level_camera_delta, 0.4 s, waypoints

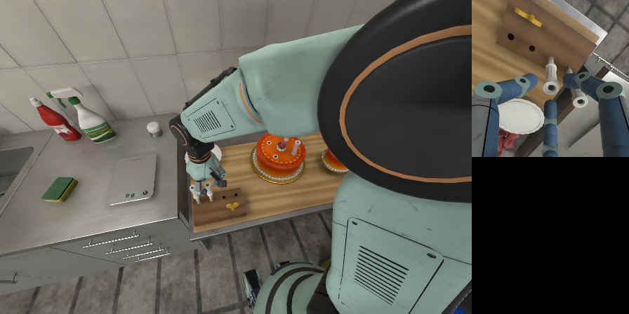R -95 503 283, 0 100 0, -98 0 -21, 37, tips 0 -27 147, 23 13 147, -23 13 147. Base. Camera 686, 0 79 62, 100 0 0

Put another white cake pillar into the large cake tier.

R498530500500500501501t500500500i500500500m499500500
